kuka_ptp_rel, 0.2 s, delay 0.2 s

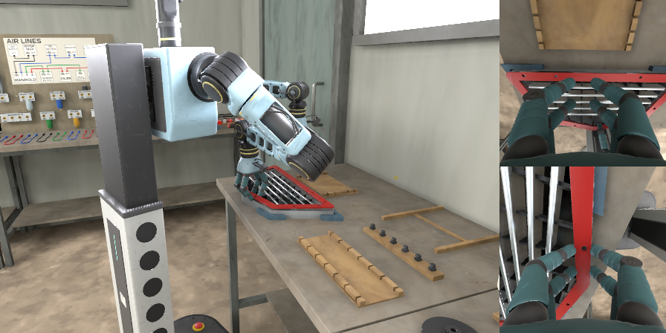R joints 36 35 -79 129 -141 98 91, 274 -71 38, 6 0 -100, -99 9 -6, 16, tips 19 -16 130, 19 17 130, -19 17 130, -19 -16 131. L joints 81 0 -90 67 -98 86 -43, 488 -60 138, 0 0 -100, -34 -94 0, 20, tips 19 18 131, 19 -18 131, -19 -18 131, -19 18 131. Torso joints 738. Base. Camera -405 -937 467, 59 76 -29, 79 -62 -2

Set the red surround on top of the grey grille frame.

R: PTP_REL {A1 0.25, A2 0.02, A3 0.35, A4 0.57, A5 0.49, A6 0.62, A7 0.17}
R: GRIP(2.0)
L: GRIP(20.4)
